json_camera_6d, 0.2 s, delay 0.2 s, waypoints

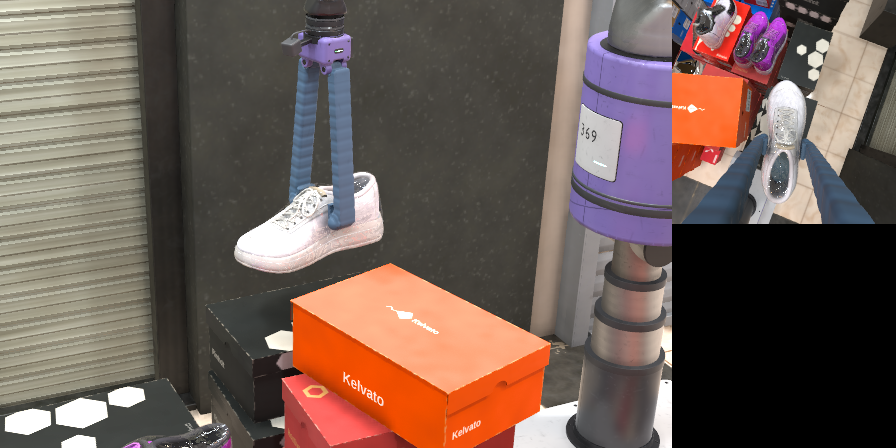R -26 -32 1931, -2 91 40, -62 -33 71, 83. Camera 1598, 2 -92 -40
{"arm": {"position": [-0.026, -0.032, 1.931], "rotation": [-0.781, 0.236, -0.578, -0.624, -0.328, 0.709], "gripper": 0.083}}

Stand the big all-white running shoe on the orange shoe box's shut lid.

{"arm": {"position": [-0.015, -0.072, 1.903], "rotation": [-0.693, 0.282, -0.664, -0.721, -0.288, 0.631], "gripper": 0.074}}
